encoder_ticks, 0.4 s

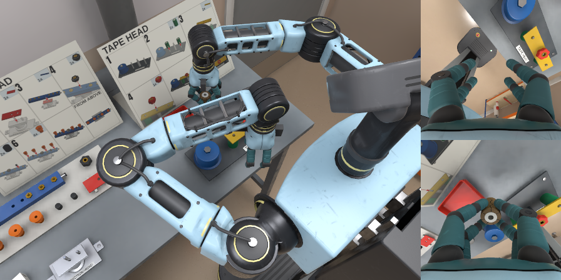R joints 87 14 -83 77 -94 96 15, 508 -20 997, -1 -1 -100, -67 -74 1, 8, tips 20 -12 130, 19 13 131, -19 12 130, -19 -12 130. L joints 95 22 -76 133 104 -99 -109, 248 27 1065, 1 -1 -100, 75 -66 1, 50, tips 19 33 131, 19 -33 131, -19 -34 131, -19 33 131. Torso joints 716. Base. Camera 14 370 1816, 39 -32 -87, -64 -77 0
3034,2206,1106,2923,973,3141,2218,8,20,-12,130,19,13,131,-19,12,130,-19,-12,130,3126,2303,1188,3563,3229,927,811,50,19,33,131,19,-33,131,-19,-34,131,-19,33,131,716,0,0,2048

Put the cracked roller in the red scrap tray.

3013,2026,1075,2696,942,3084,2172,0,19,-4,128,19,-1,125,-19,-1,124,-19,1,124,3125,2309,1192,3573,3237,927,823,49,19,33,131,19,-33,131,-19,-33,131,-19,34,131,716,0,0,2048
